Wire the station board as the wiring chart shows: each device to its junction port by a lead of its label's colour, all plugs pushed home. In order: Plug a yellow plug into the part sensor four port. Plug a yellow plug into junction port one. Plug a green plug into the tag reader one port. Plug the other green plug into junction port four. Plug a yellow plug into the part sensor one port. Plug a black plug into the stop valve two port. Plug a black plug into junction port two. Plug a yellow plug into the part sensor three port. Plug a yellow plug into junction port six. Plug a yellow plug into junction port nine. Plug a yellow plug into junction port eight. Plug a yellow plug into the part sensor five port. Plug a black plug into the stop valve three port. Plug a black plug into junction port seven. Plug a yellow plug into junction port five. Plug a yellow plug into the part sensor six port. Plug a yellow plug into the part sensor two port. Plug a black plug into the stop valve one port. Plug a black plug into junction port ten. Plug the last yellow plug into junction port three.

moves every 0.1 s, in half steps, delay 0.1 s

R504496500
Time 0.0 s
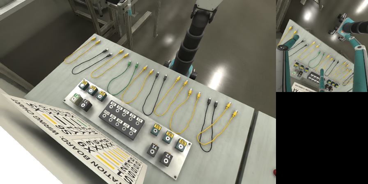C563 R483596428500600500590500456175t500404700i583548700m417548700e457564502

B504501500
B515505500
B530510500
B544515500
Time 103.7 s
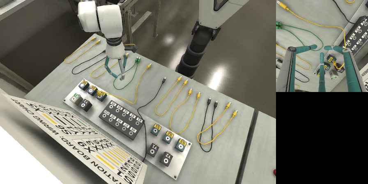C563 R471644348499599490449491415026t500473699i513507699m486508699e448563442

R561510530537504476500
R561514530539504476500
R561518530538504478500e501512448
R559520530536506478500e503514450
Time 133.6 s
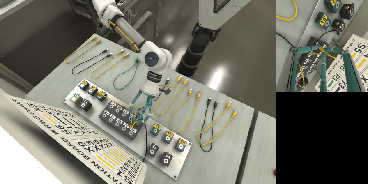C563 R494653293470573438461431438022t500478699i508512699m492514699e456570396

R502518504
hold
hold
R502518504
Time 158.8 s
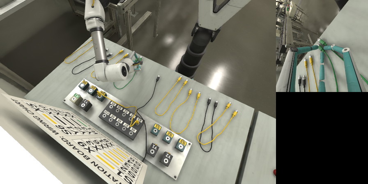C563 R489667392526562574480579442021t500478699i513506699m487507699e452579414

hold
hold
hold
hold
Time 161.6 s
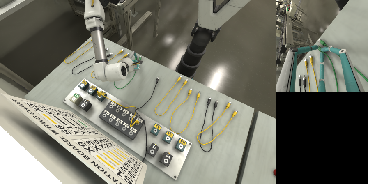C563 R489667392526562574480579442013t500478699i503501698m488507701e452579414

hold
Ri500501500m507496497
hold
hold
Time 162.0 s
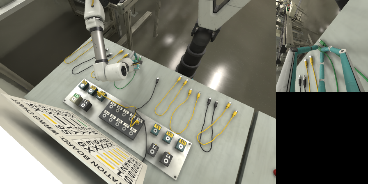C563 R489667392526562574480579442013t500478699i504501698m488506700e452579414

Ri496502499m506497498
Ri493501498m506497498
Ri491501497
hold
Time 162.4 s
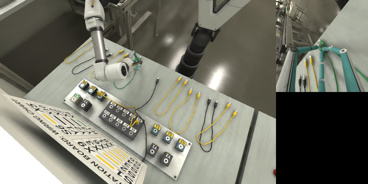C563 R489667392526562574480579442013t500478699i505503699m489504699e452579414

hold
hold
hold
hold
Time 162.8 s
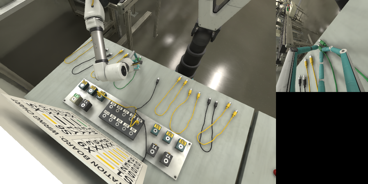C563 R489667392526562574480579442013t500478699i505503698m489504699e452579414

R502494502
R504490502
R504484500
R504478498
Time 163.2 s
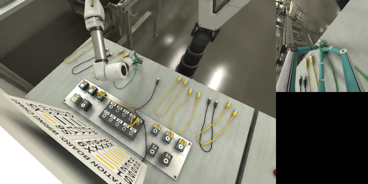C563 R489666393526562574480579442013t500478699i504503698m489504699e451578414

R502472498
R502466500e495480506
R504460502
R504456502
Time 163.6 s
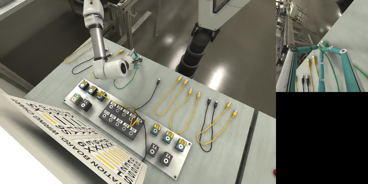C563 R489662392526562574480579442013t500478699i504503698m489504699e451577415

R504466500
hold
hold
hold
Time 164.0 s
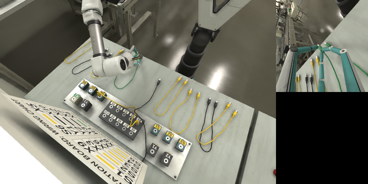C563 R489657392526562574480579442013t500478699i504503698m489504699e450574416

hold
hold
hold
hold
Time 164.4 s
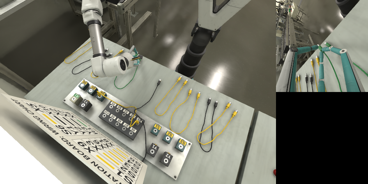C563 R489657392526562574480579442013t500478699i504503698m489504699e450574416

hold
hold
hold
hold
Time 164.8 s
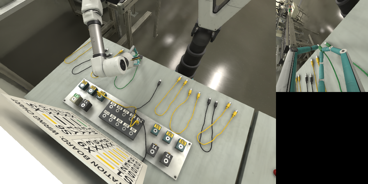C563 R489657392526562574480579442013t500478699i504503698m489504699e450574416

hold
hold
hold
hold
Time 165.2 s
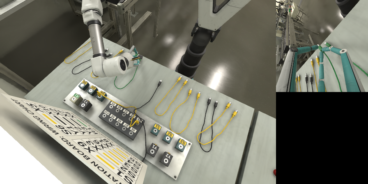C563 R489657392526562574480579442013t500478699i504503698m489504699e450574416

hold
hold
hold
hold
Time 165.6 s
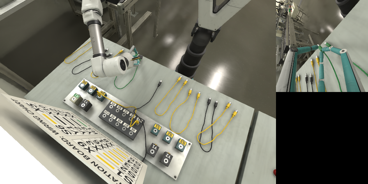C563 R489657392526562574480579442013t500478699i504503698m489504699e450574416

hold
hold
hold
hold
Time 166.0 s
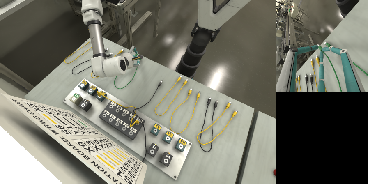C563 R489657392526562574480579442013t500478699i504503698m489504699e450574416

hold
hold
hold
hold
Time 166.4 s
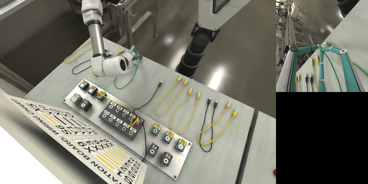C563 R489657392526562574480579442013t500478699i504503698m489504699e450574416

hold
hold
hold
hold
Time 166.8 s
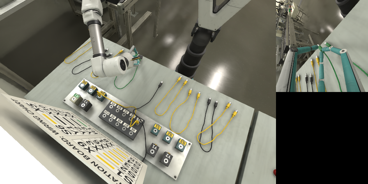C563 R489657392526562574480579442013t500478699i504503698m489504699e450574416

Ri498498500m502502500
Ri497497499m508500498
Ri496496499m509501498
Ri494497498m509500497
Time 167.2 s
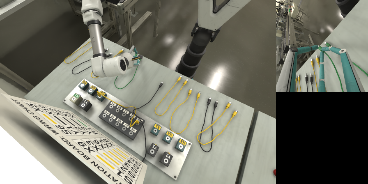C563 R489657392526562574480579442012t500478699i505501698m491506699e450574416

Ri497500499m506498498
Ri499502500m504495499
Ri501503500m502495499
Rm501496499
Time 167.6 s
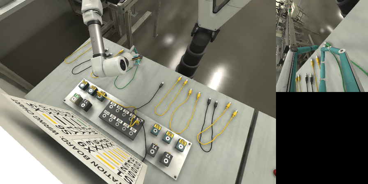C563 R489657392526562574480579442008t500478699i503499697m496506698e450574416

Rm501496499
hold
hold
hold
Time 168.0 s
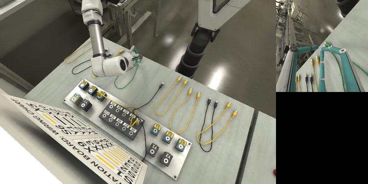C563 R489657392526562574480579442009t500478699i505500698m495503698e450574416

Ri498501500
hold
hold
R494484495494500503500
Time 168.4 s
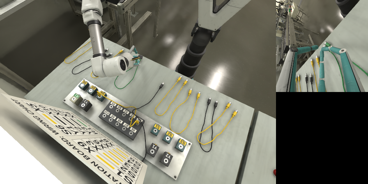C563 R489657392526562574480579442009t500478699i505501698m494503698e450574416

R483470486487500507500
R466452474475500510500
R455444465469502513500
R444442456464502514500
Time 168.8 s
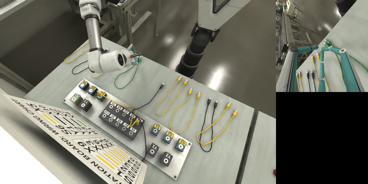C563 R485653389523569569477572435009t500478699i505501698m494503698e450571419

R439446452462502516500
R435452451462502516500
R433456451462502516500
R433462451462502516500
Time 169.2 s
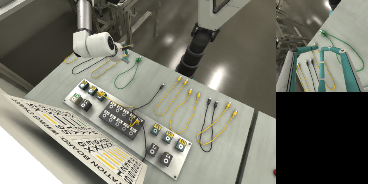C563 R474645380517584551470554421009t500478699i505501698m494503698e448564427

R433466447462502518500e498476540
R435468447462502518500e500478538
R433470445462502516500
R431470445462502516500
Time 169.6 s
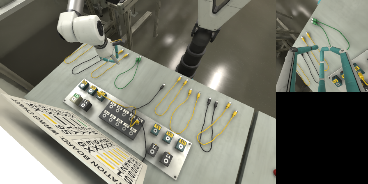C563 R462641369509595531465533412009t500478699i505501698m494503698e448560434

R429474445460502516500
R429476445460502518500
R431480447460502518500
R433482447462502516500
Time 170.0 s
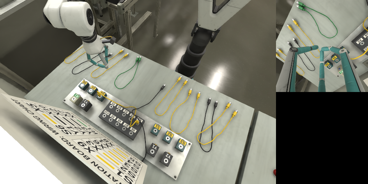C563 R449637358501600509462509408009t500478699i505501698m494503698e448559440

R433486447462502516500
R431490445462502516500
R431492445460502518500
R431496445460502518500e503504528
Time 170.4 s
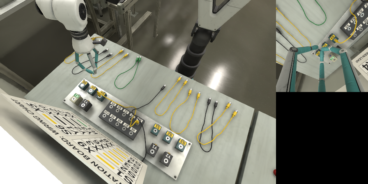C563 R436635347492599487461485409009t500478699i505501698m494503698e448560445

R433500445460502518500
R435504443460500516500
R438512441462502516500
R438522441466502515500
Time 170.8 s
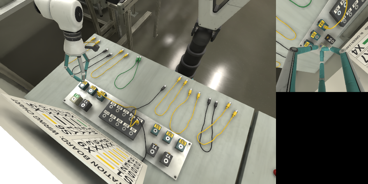C563 R424636336483592466463461415009t500478699i505501698m494503698e449561449

R440530442473502511500
R451534449481500508500
R464532458
R483522474
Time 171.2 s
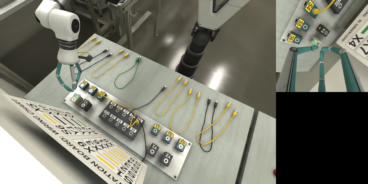C563 R412641325477585452465447423009t500478699i505501698m494503698e448564445

hold
hold
hold
hold
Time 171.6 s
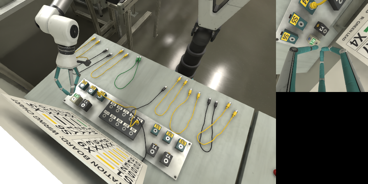C563 R411643323477584452465446423009t500478699i505501698m494503698e448564444

hold
hold
hold
hold
